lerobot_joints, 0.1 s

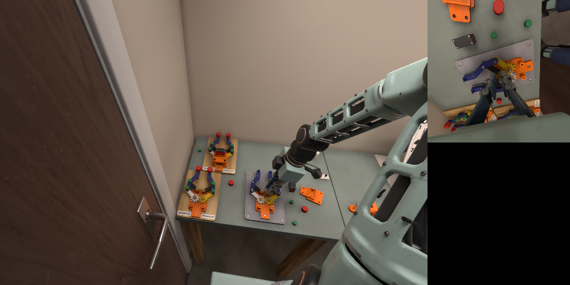R joints 34 40 29 122 -14 25 -87, 429 -7 862, 0 21 -98, -100 1 0, 12. Torso joints 400. Base. Camera -1 146 1536, 68 10 -73, 14 -99 0
{"j1.pos": 34.0, "j2.pos": 39.9, "j3.pos": 28.7, "j4.pos": 121.6, "j5.pos": -14.2, "j6.pos": 25.3, "j7.pos": -87.4, "grip.pos": 9, "t1.pos": 399.8, "forward.pos": 0.0, "left.pos": 0.0, "turn_left.pos": 0.0}

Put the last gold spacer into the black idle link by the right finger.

{"j1.pos": 33.6, "j2.pos": 40.5, "j3.pos": 28.3, "j4.pos": 121.5, "j5.pos": -14.5, "j6.pos": 24.7, "j7.pos": -87.2, "grip.pos": 6, "t1.pos": 399.8, "forward.pos": 0.0, "left.pos": -0.1, "turn_left.pos": 0.0}
